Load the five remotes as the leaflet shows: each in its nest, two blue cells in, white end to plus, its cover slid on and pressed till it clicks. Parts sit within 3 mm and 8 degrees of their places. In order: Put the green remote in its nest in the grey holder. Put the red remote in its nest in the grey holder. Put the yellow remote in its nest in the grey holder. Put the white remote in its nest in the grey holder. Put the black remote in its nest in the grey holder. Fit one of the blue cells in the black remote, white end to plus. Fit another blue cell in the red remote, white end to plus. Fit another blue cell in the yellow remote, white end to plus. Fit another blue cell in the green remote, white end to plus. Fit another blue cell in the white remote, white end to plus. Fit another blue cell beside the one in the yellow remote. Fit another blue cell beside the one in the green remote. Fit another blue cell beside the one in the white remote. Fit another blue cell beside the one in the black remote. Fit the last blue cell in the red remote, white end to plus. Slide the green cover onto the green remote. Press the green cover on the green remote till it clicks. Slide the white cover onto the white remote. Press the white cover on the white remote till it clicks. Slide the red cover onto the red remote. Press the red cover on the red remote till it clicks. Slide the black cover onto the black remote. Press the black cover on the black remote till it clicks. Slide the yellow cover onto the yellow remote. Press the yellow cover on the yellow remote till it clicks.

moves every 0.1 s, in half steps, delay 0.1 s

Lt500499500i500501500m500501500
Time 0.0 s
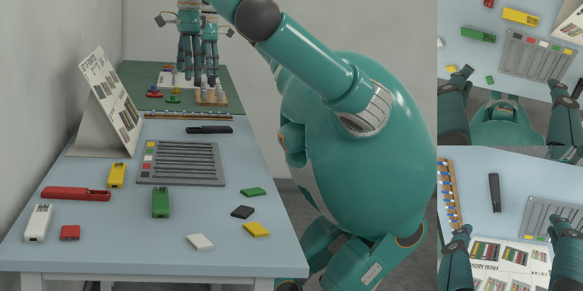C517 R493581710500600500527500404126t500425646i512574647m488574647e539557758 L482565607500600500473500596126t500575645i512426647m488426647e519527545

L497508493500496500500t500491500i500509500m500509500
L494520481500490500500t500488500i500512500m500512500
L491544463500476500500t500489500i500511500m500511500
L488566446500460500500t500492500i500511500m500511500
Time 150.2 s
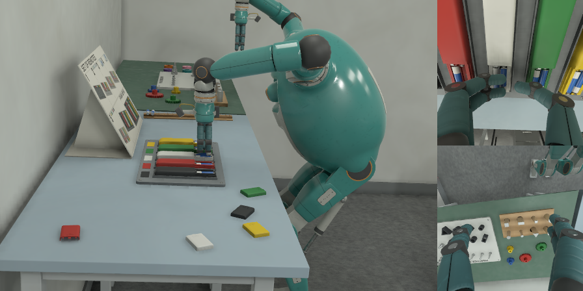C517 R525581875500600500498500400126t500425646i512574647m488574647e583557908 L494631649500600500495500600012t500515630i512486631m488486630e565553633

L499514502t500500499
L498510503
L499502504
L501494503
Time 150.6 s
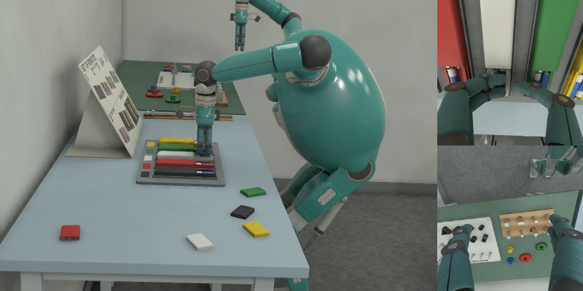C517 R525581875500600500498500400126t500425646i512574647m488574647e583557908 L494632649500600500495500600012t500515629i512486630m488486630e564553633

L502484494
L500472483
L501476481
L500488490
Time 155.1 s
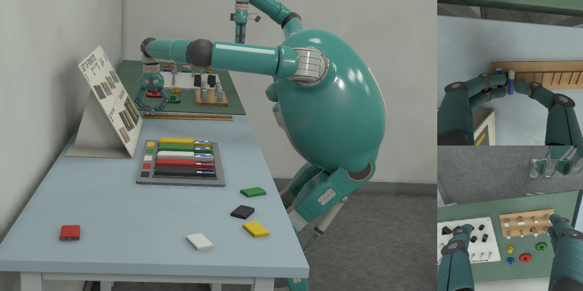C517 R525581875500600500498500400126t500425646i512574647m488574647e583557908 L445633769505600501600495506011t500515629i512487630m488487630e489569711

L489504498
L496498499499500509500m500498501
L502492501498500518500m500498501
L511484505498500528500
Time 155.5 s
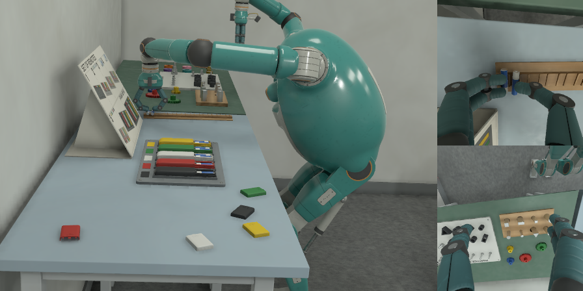C517 R525581875500600500498500400126t500425646i512574647m488574647e583557908 L443632769499600500600501506012t500515629i512486631m488486631e489568710

L520480509499500533500
L517486507499500523500m500501500
hold
L499500502
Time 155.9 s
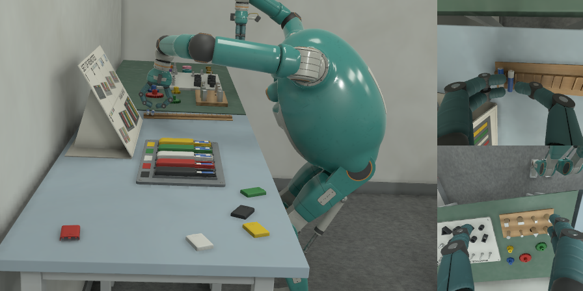C517 R525581875500600500498500400126t500425646i512574647m488574647e583557908 L446629770482598499598518506012t500515629i512486631m488486631e489564705

hold
L500502500
L500512500
L500522500
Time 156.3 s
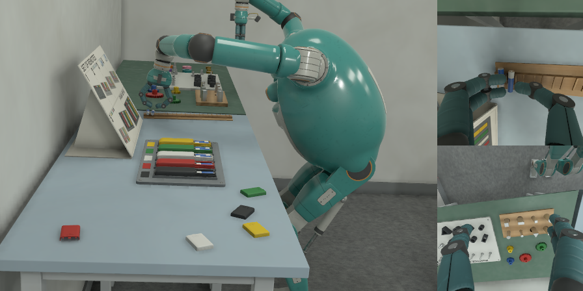C517 R525581875500600500498500400126t500425646i512574647m488574647e583557908 L445630771483598499598518506012t500515629i512486631m488486631e489564705

L502526501
L502520501
L502512501
Lm500499500
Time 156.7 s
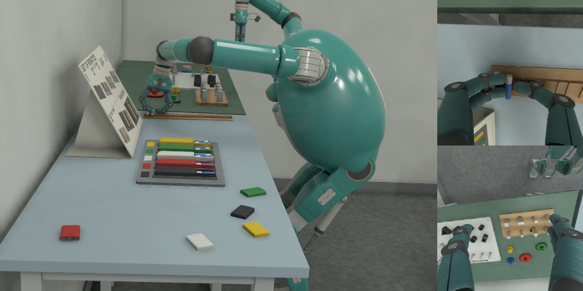C517 R525581875500600500498500400126t500425646i512574647m488574647e583557908 L446634771482598499598518506012t500515629i512486631m488487630e489566705

hold
Lt500500501
Lt500496501i500504500m500503501
Li500505500m500504501
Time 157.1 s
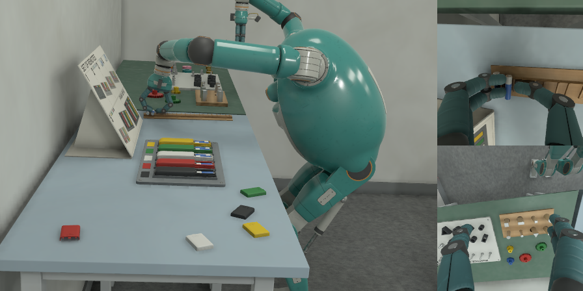C517 R525581875500600500498500400126t500425646i512574647m488574647e583557908 L446634771482598499598518506010t500514629i512487631m488487630e489566705

Lt500496500i500505500m500505500
Lt500496500i500502500m500502500
Lt500500499i500501499
Lt500498498i500502498m500502498
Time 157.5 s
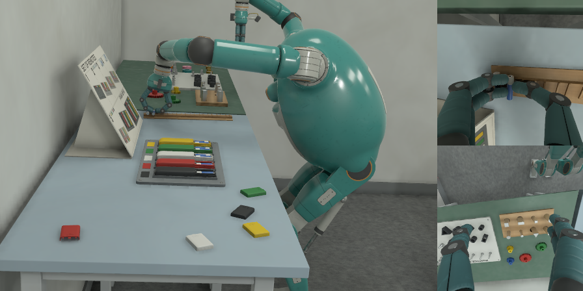C517 R525581875500600500498500400126t500425646i512574647m488574647e583557908 L446634771482598499598518506005t500511630i512490631m488490631e489566705

Lt500497497i500504498m500504498
Lt500496497i500504498
Lt500495497
hold
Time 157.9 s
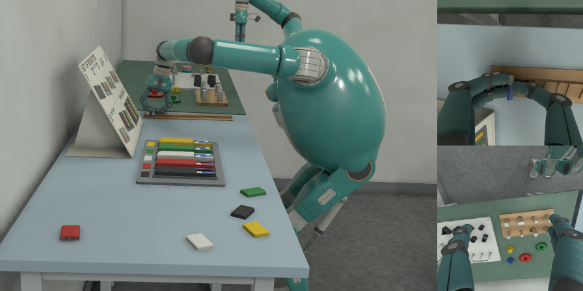C517 R525581875500600500498500400126t500425646i512574647m488574647e583557908 L446634771482598499598518506005t500512629i512490630m488490630e489566705

hold
L501498498
L503494499499500497500
L510494500500500493500
L516498501501500491500
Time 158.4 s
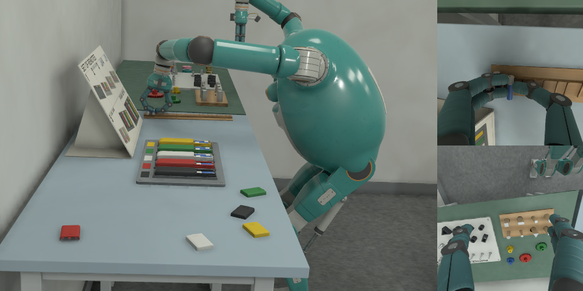C517 R525581875500600500498500400126t500425646i512574647m488574647e583557908 L447634771485599499599515506005t500512629i512490630m488490630e489566705

L512504501500500493500
L504508501
hold
L498504499
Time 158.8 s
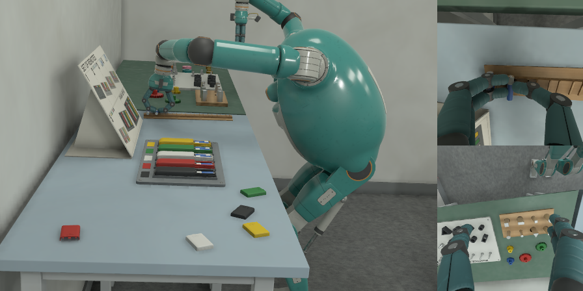C517 R525581875500600500498500400126t500425646i512574647m488574647e583557908 L448634771488599499599512506004t500512629i512490630m488490630e489567706

hold
hold
Lt500498499i500502499m500502499
L498504499t500500501i500501500m500501500
Lt500502500i500498500m500498500
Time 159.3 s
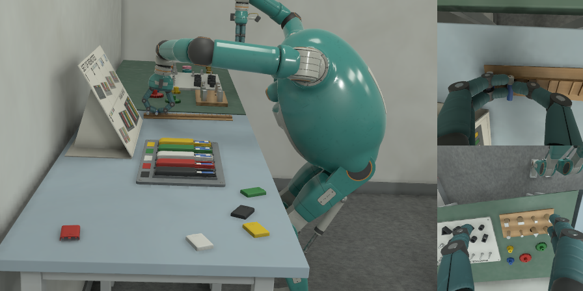C517 R525581875500600500498500400126t500425646i512574647m488574647e583557908 L448634771488599499599512506005t500512629i512490630m488490630e489567706

Lt500503500i500497500m500497500
Li500497500m500497500
Lm500498500
Lt500502500
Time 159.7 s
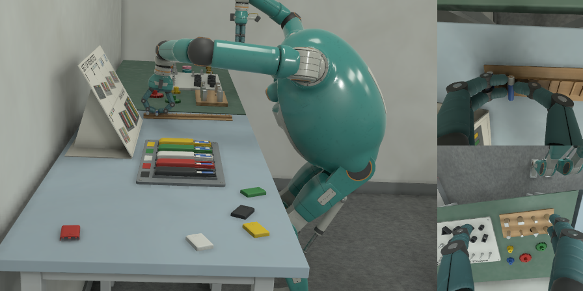C517 R525581875500600500498500400126t500425646i512574647m488574647e583557908 L448635771488599499599512506009t500514629i512487630m488488630e489567706

Lt500502501
hold
Lt500502501
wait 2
Lt500496501i500505500m500505500
hold
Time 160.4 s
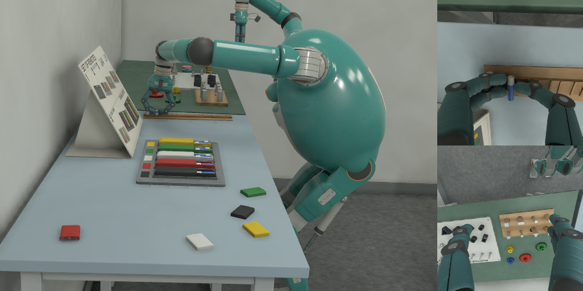C517 R525581875500600500498500400126t500425646i512574647m488574647e583557908 L448635771488599499599512506010t500514629i512488630m488488630e489567706

Lt500496501i500505500m500505500
Lt500501500i500501500m500502500
Lt500499499i500501499m500501499
Lt500497498i500503498m500502498
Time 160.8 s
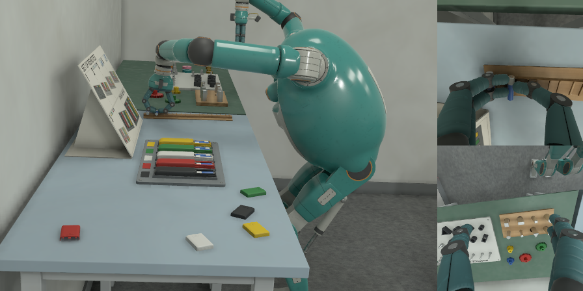C517 R525581875500600500498500400126t500425646i512574647m488574647e583557908 L448635771488599499599512506005t500513629i512491631m488491631e489567705

Li500502499
Li500503499m500502499
Lt500496498m500503499
L498490499500498500500t500495498
L498470499500496500500i500504498m500504498
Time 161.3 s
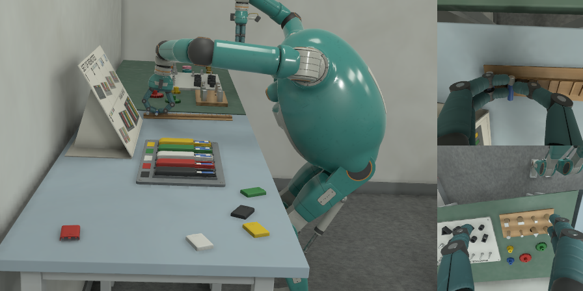C517 R525581875500600500498500400126t500425646i512574647m488574647e583557908 L448635771488599499599512506004t500512629i512491631m488491630e489567705

L503444488503482499500
L511422466503458499500e510450468
L522430435504438501500e516448438
L536460401504424501500e525464406
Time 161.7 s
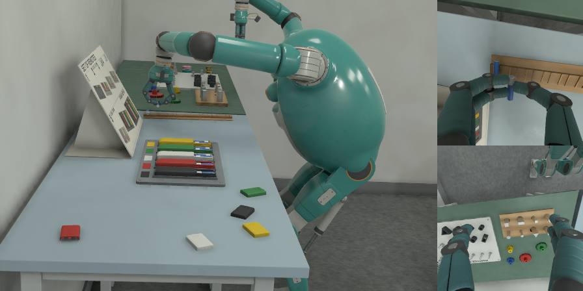C517 R525581876500600500498500400126t500425646i512574647m488574647e583557908 L450621766488599498595512528004t500512630i512491631m488491630e491558698

L541486383506418499500e534480390
L539494382506414499500t500494497e541484393
L538496388504412501500
L536500394503410502500
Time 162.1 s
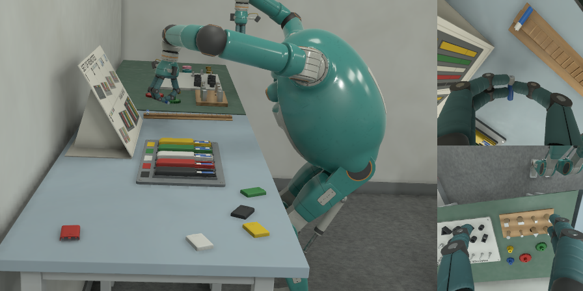C517 R525581875500600500498500400126t500425646i512574647m488574647e583557908 L458618741489599496561510579004t500512630i512491631m488491630e500554675

L533502399503412502500
L530500399503412502500
L530500402502412504500e557490435
L531500405501412506500e558486443
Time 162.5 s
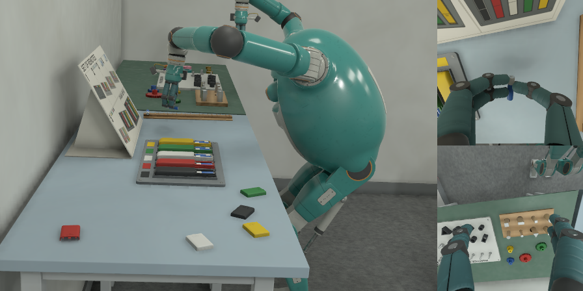C517 R525581875500600500498500400126t500425646i512574647m488574647e583557908 L465618719491599492499508600004t500512630i512491631m488491631e512552658

L530498407501410506500
L527498407499412504500
L527500407498412503500
L529500408497412505500
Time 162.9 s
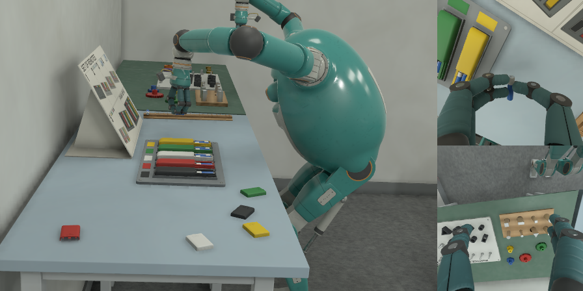C517 R525581875500600500498500400126t500425646i512574647m488574647e583557908 L472618698494599487437506578004t500512630i512491631m488491631e525552647

L530500409497412505500
L529500408495410504500
L527500407494412501500
L527498407494412501500
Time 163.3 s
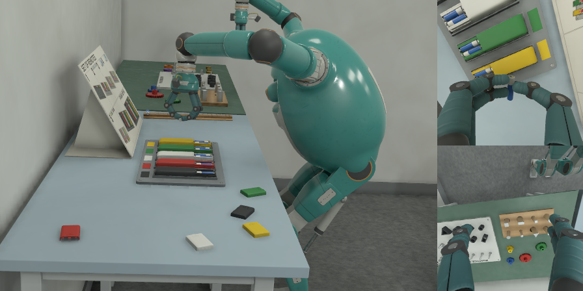C517 R525581875500600500498500400126t500425646i512574647m488574647e583557908 L478618678501598483402505521004t500512630i512491631m488491631e537553640

L527498407493412503500
L528500403493412500500
L531502398493412500500
L533502394494412498500
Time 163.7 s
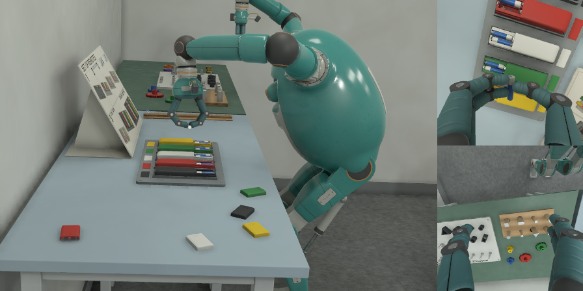C517 R525581875500600500498500400126t500425646i512574647m488574647e583557908 L484617660510598482407503464004t500512630i512491631m488491631e544553637

L535502388494414498500
L538504381494412498500
L538504381495416497500
L537500385496422495500
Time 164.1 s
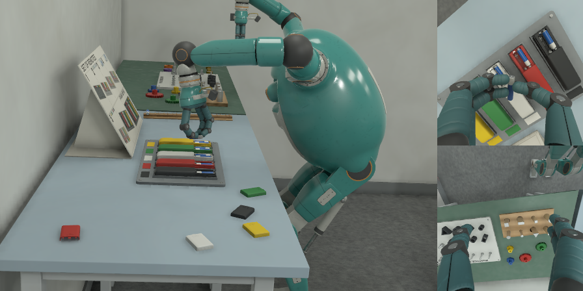C517 R525581875500600500498500400126t500425646i512574647m488574647e583557908 L493618632523597491457502410004t500512630i512491631m488491631e554554634

L530512402495432497500
L521536430497448498500
L513546460497466498500
L505540482498484499500t500494495i500504498m500504498
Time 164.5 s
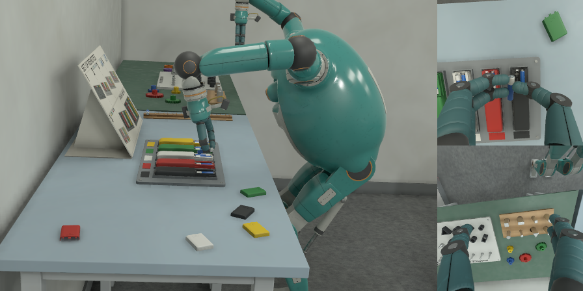C517 R525581875500600500498500400126t500425646i512574647m488574647e583557908 L499623613528596501502501400004t500512630i512491631m488491631e553555634

L501526496
L500512500
hold
hold
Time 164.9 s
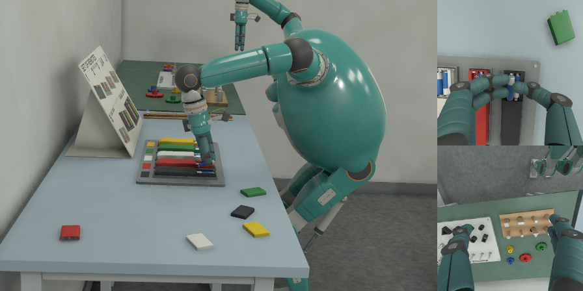C517 R525581875500600500498500400126t500425646i512574647m488574647e583557908 L499628612528596502506500400004t500512629i512491631m488491631e553556634

hold
L500508500498500499500
L500514500499500497500
L500516500
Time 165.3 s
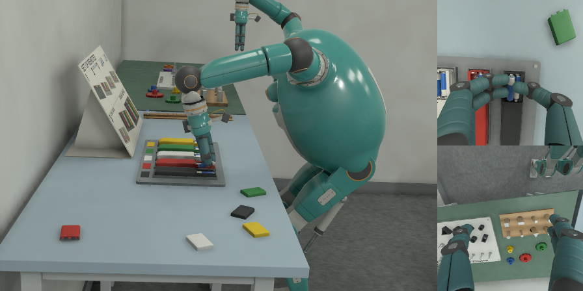C517 R525581875500600500498500400126t500425646i512574647m488574647e583557908 L499629612529596501506500400004t500512629i512491631m488491631e552556634

L499512497
L497508498
L496504499
L494502501
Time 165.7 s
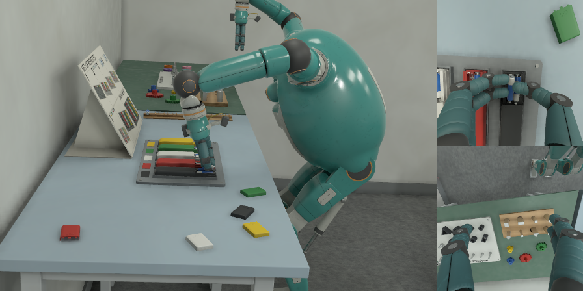C517 R525581875500600500498500400126t500425646i512574647m488574647e583557908 L499631612529596502505500400004t500512629i512491631m488491631e551557634

L494500501
L497500501
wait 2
Lt500497498i500502499m500502499
Lt500500501i500501500m500501500
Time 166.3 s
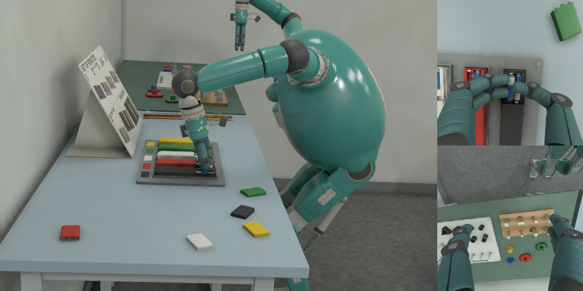C517 R525581875500600500498500400126t500425646i512574647m488574647e583557908 L498631612529596501505500400004t500512629i512491631m488491631e550557634

Lt500502500i500498500m500498500
Lt500503500i500497500m500497500
Li500495500m500495500
hold
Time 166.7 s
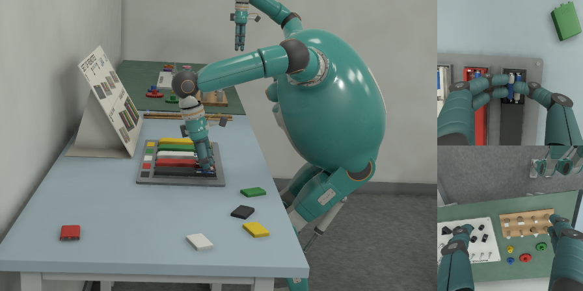C517 R525581875500600500498500400126t500425646i512574647m488574647e583557908 L498631612529596501505500400008t500514630i512489631m488489631e550557634

hold
hold
L500496500499500504500
L501488498500500514500
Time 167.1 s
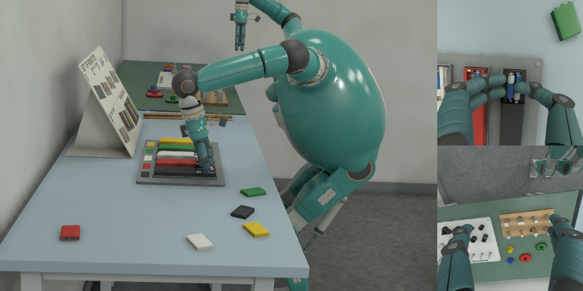C517 R525581875500600500498500400126t500425646i512574647m488574647e583557908 L498631612528596501505500400012t500515630i512486631m488486631e551557634

L501486491499500526500
L497490476499500533500
L496500473497500532500
L498512484498500525500
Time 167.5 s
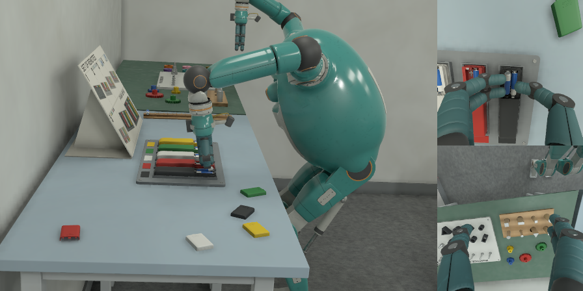C517 R525581875500600500498500400126t500425646i512574647m488574647e583557908 L497629609509600500506500400012t500515630i512486631m488486631e562553633

L498518499500500514500
L497518501
L497514501
L499508504
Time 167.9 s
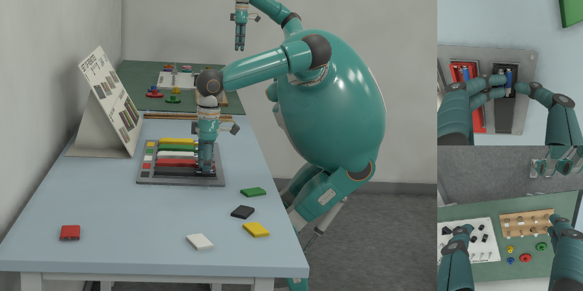C517 R525581876500600500498500400126t500425646i512574647m488574647e583557908 L497632608500600500506500400012t500515630i512487630m488486630e564553633

L501502506
L501494503
L499482504
L498472513
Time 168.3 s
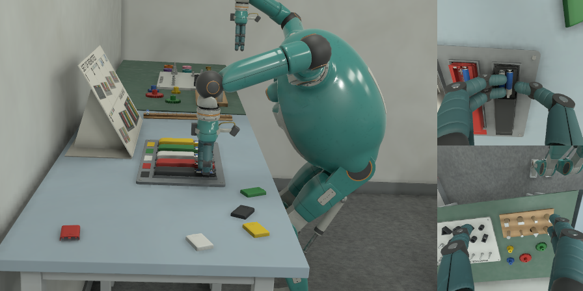C517 R525581875500600500498500400126t500425646i512574647m488574647e583557908 L497632608500600500505500400012t500515630i512486630m488486630e564553633

L500476514
L500488507
hold
hold
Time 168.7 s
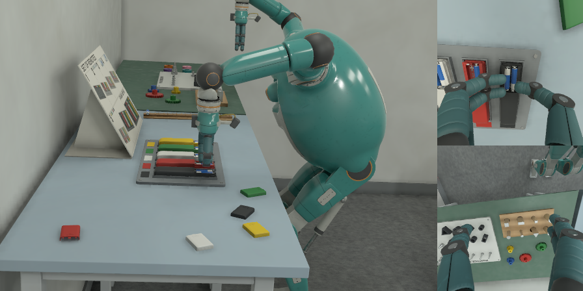C517 R525581876500600500498500400126t500425646i512574647m488574647e583557908 L497628611500600500506500400012t500515630i512486631m488486630e566552633

L501504491
L502508482
L501514484
L498518492
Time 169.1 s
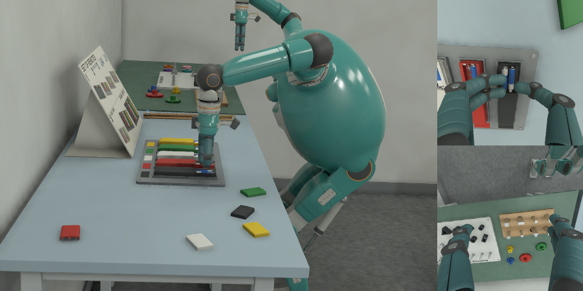C517 R525581875500600500498500400126t500425646i512574647m488574647e583557908 L497629608500600500506500400012t500515630i512486631m488486630e565552633

L498518499
L499516502
L498510503
L499504504
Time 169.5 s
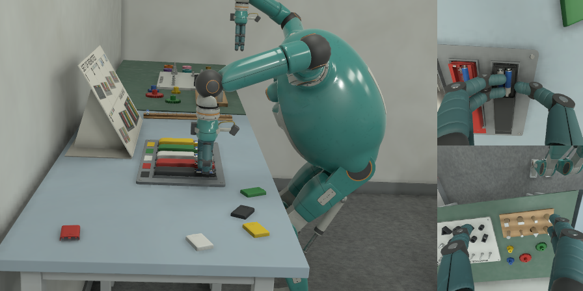C517 R525581875500600500498500400126t500425646i512574647m488574647e583557908 L497632608500600500506500400012t500515630i512486630m488486630e564553633

L499498504
L501490503
L499478509
L499470516
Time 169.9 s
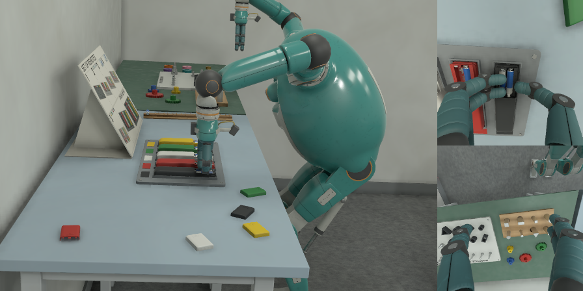C517 R525581875500600500498500400126t500425646i512574647m488574647e583557908 L496631609500600500506500400012t500515630i512486631m488486630e564552633

L499480512
L499492504
L500500500
hold
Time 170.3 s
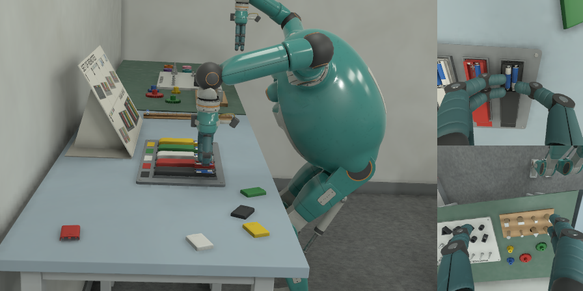C517 R525581875500600500498500400126t500425646i512574647m488574647e583557908 L496628611500600500505500400012t500515630i512486631m488486630e565552633

L501502498
L502504489
L504510481
L504516483
L502518494
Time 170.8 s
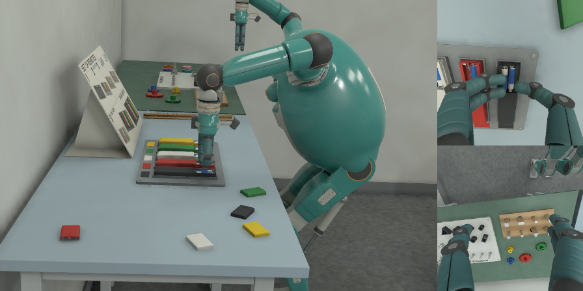C517 R525581875500600500498500400126t500425646i512574647m488574647e583557908 L497629608500600500506500400012t500515630i512486631m488486630e565552633

L498516499
L497514501
L499510502
L499504504
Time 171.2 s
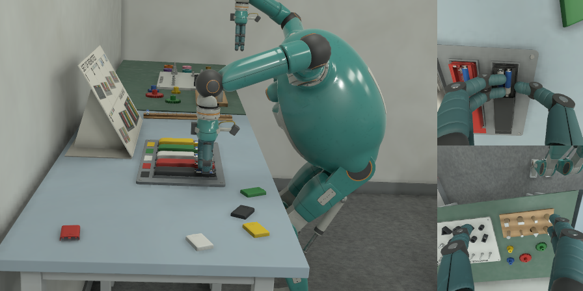C517 R525581875500600500498500400126t500425646i512574647m488574647e583557908 L497632608500600500506500400012t500515630i512486631m488486630e564553633

L499496504
L499488504
L498476511
L498472518
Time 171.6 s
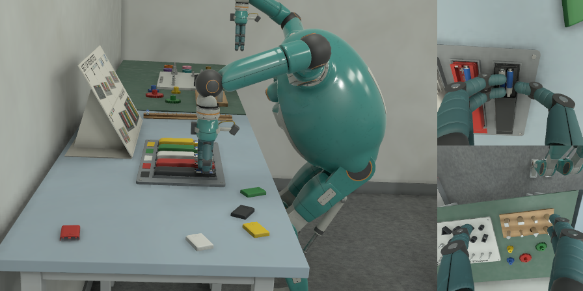C517 R525581875500600500498500400126t500425646i512574647m488574647e583557908 L497631609500600500505500400012t500515630i512486631m488486630e564552633

L498480513
hold
hold
hold
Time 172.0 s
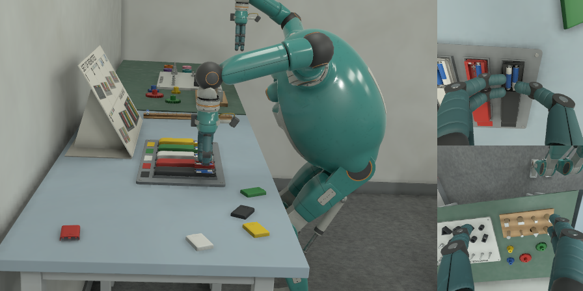C517 R525581875500600500498500400126t500425646i512574647m488574647e583557908 L496627611500600500506500400012t500515630i512486631m488486630e565552633

L499480502e508506498
L497462512500502500500
L488456550500510500500
L480464586500518500500
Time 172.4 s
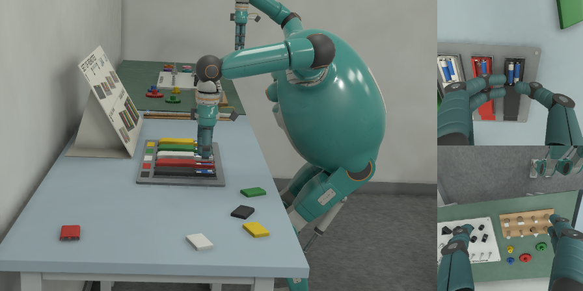C517 R525581875500600500498500400126t500425646i512574647m488574647e583557908 L495621616500600500502500400012t500515630i512486631m488486630e567552633

L472476609500522500500
L469490620500524500500
L468498621500528500500
L468500621503532499500
